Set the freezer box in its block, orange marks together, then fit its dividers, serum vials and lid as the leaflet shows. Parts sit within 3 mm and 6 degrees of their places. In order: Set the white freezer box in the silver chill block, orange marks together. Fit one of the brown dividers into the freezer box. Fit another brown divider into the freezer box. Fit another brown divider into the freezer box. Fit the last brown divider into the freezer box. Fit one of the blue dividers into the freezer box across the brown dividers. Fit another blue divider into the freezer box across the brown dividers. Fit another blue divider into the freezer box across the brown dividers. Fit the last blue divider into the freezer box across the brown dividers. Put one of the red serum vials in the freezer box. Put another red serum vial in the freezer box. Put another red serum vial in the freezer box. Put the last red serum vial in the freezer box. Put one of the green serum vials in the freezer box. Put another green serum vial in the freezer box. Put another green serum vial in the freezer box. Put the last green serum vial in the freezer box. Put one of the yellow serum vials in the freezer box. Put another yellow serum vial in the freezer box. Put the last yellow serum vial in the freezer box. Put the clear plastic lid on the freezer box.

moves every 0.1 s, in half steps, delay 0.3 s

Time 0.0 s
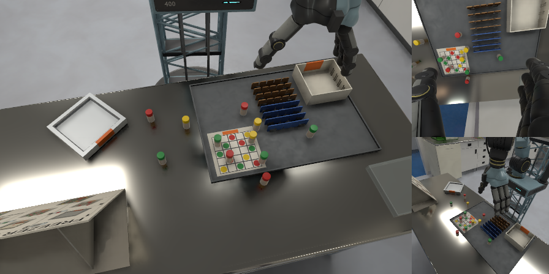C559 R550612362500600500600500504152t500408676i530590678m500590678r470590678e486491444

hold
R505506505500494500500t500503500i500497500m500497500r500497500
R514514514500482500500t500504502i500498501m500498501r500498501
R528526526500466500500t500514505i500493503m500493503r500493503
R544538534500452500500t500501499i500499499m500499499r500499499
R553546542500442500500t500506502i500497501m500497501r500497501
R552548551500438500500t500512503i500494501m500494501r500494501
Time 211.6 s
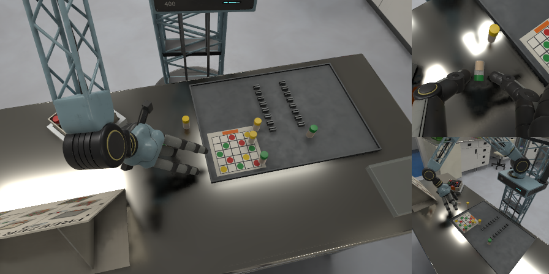C559 R466672344526582551589500454034t500470676i530625657m500528678r470624657e434539395

R500502500
hold
Rt500504500m500496500
Rt500505500m500495500
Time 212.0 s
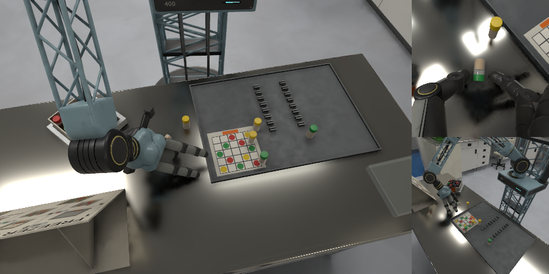C559 R466675344526582551589500454034t500470676i530625657m500528678r470624657e434541393

Rt500505500m500495500
Rt500505500m500495500
Rt500505500m500495500
Rt500501500m500499500
Rt500507498i500498501m500489497r500498502
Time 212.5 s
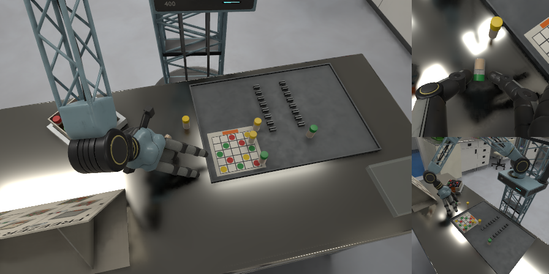C559 R466675344526582550589500454026t500474676i530625657m500524678r470624657e434541394

Rt500514494i500495504m500479491r500493506
Rt500516494i500493506m500477490
Rt500509497i500492506m500488495r500492506
Rt500507498i500492506m500491497r500492506
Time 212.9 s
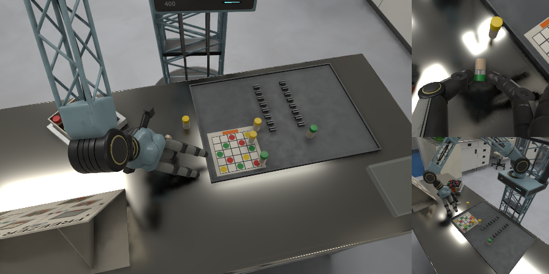C559 R466675344526582550589500454018t500478676i530624658m500519678r470624657e434541394

Ri500492506m500489496r500492506
Rt500509497i500492505m500487495r500492505
Rt500510496i500492505m500486494r500492505
Rt500511496i500492505m500485494r500492505
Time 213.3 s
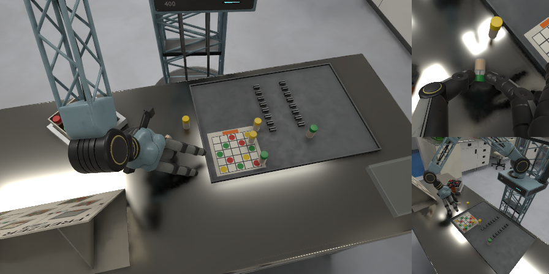C559 R466675344526582550589500454014t500479675i530615665m500517677r470616664e434541394

Rt500512496i500492505m500484494r500492505
Ri500492505r500492505
R500496502i500493503r500492505
R498484502
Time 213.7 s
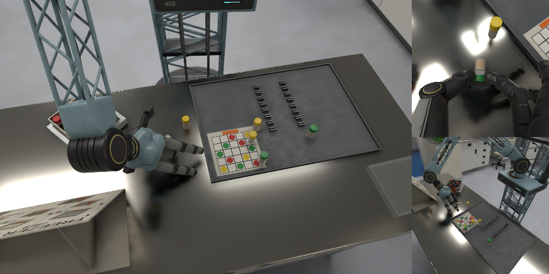C559 R466675344526583550589499454014t500479675i530606671m500517677r470612666e434541394

R498466502t500509496m500485494r500492505
R498446502t500508497i500498501m500487495r500492505
R500442502493502505500r500491504
R505454503479510511500m500488495
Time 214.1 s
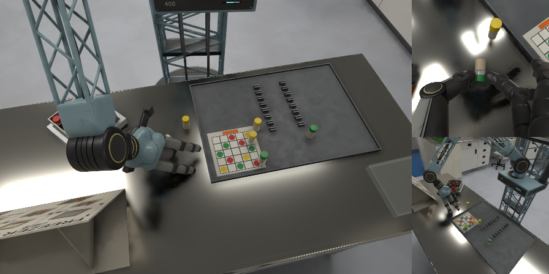C559 R466674344526583550589499454013t500480675i530597675m500517677r470606670e434540395

R507472505469514519500t500508497r500496502
R505486503465516522500r500498501
R506494501465516522500
R506496501465516524500
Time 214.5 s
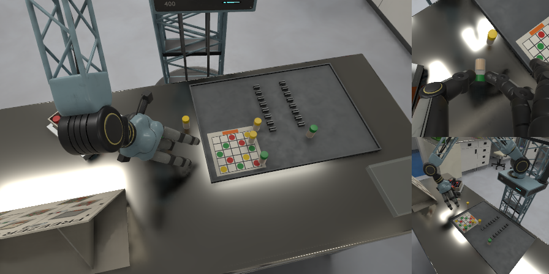C559 R466664344524587543587500451014t500480675i530595676m500517677r470596675e437529402

R507496503466516526500
R509498505466516528500
R507500503468516527500e575454537
R507498503470514527500e567466530
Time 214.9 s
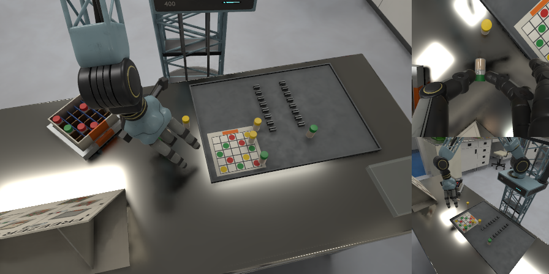C559 R467662344513598517581500441014t500480675i530595676m500517677r470595676e446514414

R506498501474512526500e568474522
R506500501477512524500e571480513
R508500501479512521500e572486507
R506500501481510521500e572490505
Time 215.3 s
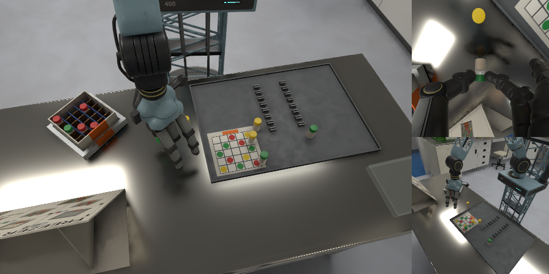C559 R467662344494600494573500432014t500480675i530595676m500517677r470594676e461504421

R504500501481510523500e573496501
R506500499481510523500e570502497
R506502497482510525500m500487495e566506492
R506502497482512527500e560512485
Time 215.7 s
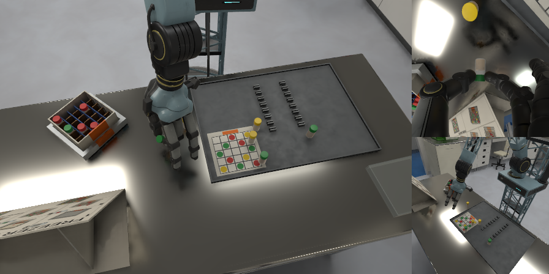C559 R468662344478595480567499426013t500480675i530595676m500517677r470594676e475501423

R504502497482512527500
R506500497480512529500
R506502499477514536500
R508504497478516538500
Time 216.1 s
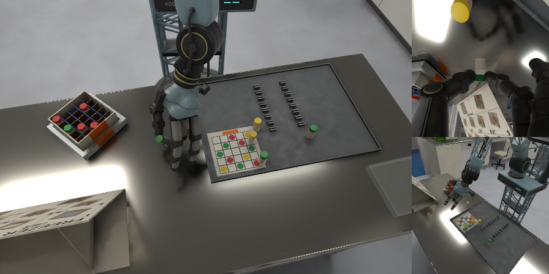C559 R469662343461587470561500420013t500480675i530595676m500517677r470594676e488502422

R507508495479516536500
R505514495483512531500
R504524497489508522500e565552462
R502528498494504513500
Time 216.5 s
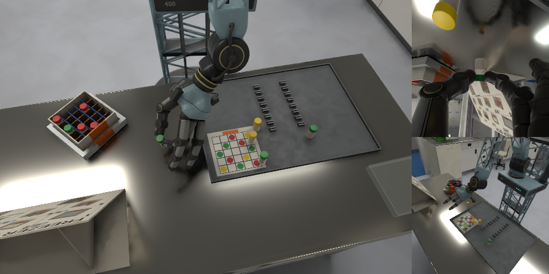C559 R470662343440571463552500415013t500480675i530595676m500517677r470594676e503508417

R500524500
R500518500
R500508500
hold
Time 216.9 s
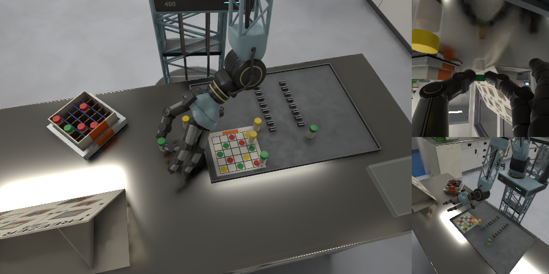C559 R470666342427557462546500411013t500480675i530595676m500517677r470594676e515518409

hold
R498506500
R500512500
R500514500
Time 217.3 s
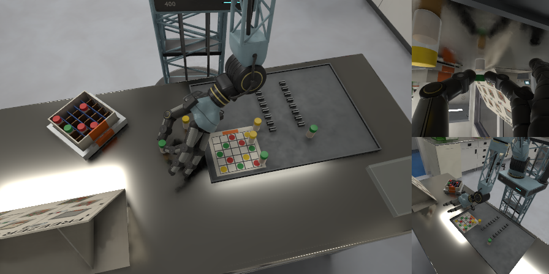C559 R470669342427557462546500411013t500480675i530595676m500517677r470594676e516520407

R498510500
R498506500
Rt500506498m500491497
Rt500502499m500497499
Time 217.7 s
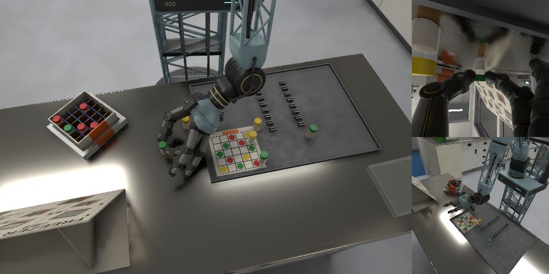C559 R470671342427557462546500411013t500480675i530595676m500517677r470594676e517522406

Rt500499500m500501500
hold
Rt500499500m500501500
Rt500499500
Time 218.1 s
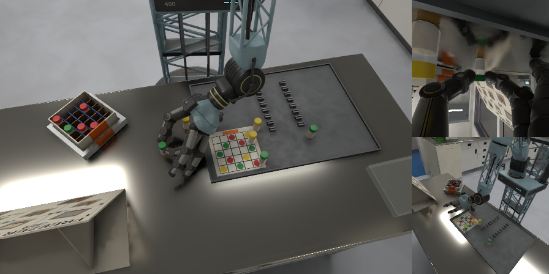C559 R470671342427557462546500411014t500480675i530595676m500517677r470594676e517522405

Rt500497500m500503500
Rt500493500i500507497m500506500r500510495
Ri500516491m500507500r500519489
Ri500524485r500520488
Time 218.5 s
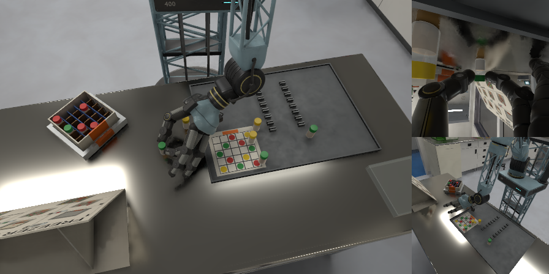C559 R470671342427557462546500411017t500478675i530595676m500519677r470594676e517522405

Ri500517489r500519487
Ri500514489r500513490
R500496500i500508493
R500476500i500506495m500501501r500505496
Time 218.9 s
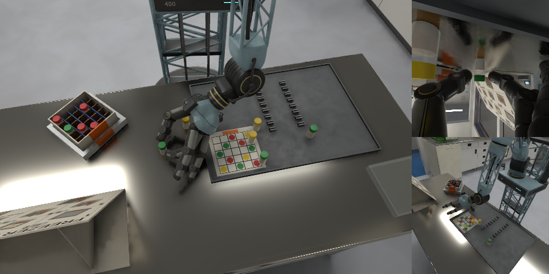C559 R470671342427557462546500411030t500472675i530613666m500525677r470612666e517522405

R500456502502500498500
R494450503509498480500e458436553
R490458502519496465500e425424562
R490472500522496460500
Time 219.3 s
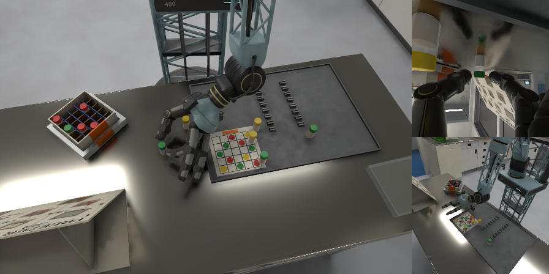C559 R470668342427557462546500411031t500472675i530624657m500527678r470624657e517521406

R493486495520496462500
R497494494520496462500
R493494497519498465500e428478521
R491494495517498467500e436484516
